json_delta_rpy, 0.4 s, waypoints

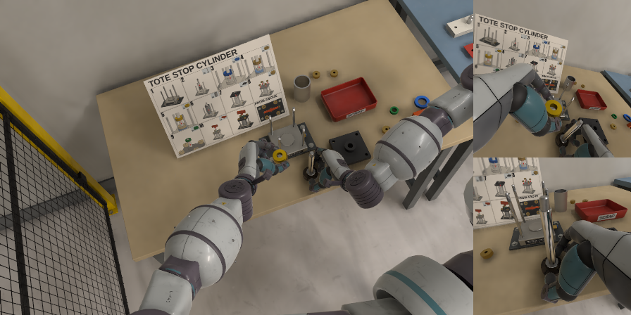R 596 61 11, 35 45 -82, 79 -61 0, 25, tips 24 25 135, 25 88 135, 8 54 92. L 623 161 205, -6 -74 -67, -100 7 2, 22, tips 21 -28 153, 23 -85 155, 9 -56 79. Base. Camera 121 445 1350, 44 -14 -89, -52 -85 -12

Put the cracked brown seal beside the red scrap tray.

{"right": {"position": {"x": -0.1, "y": -0.1, "z": 6.5}, "rotation": {"roll": -0.5, "pitch": 0.5, "yaw": -0.4}, "grip": 0.07, "thumb": {"thumb_x": 0.0, "thumb_y": 6.4, "thumb_z": -3.0}, "index": {"index_x": 0.3, "index_y": -6.4, "index_z": -1.1}, "middle": {"middle_x": 0.0, "middle_y": -0.5, "middle_z": -6.7}}, "left": {"position": {"x": 0.1, "y": 0.1, "z": 0.2}, "rotation": {"roll": 0.0, "pitch": -0.3, "yaw": 0.3}, "grip": 0.06, "thumb": {"thumb_x": 2.2, "thumb_y": -22.8, "thumb_z": -5.9}, "index": {"index_x": 3.2, "index_y": 22.5, "index_z": -6.4}, "middle": {"middle_x": 0.0, "middle_y": 0.8, "middle_z": 0.6}}, "base": {"forward": 0.2, "left": 0.2, "turn_left": 0.0}}
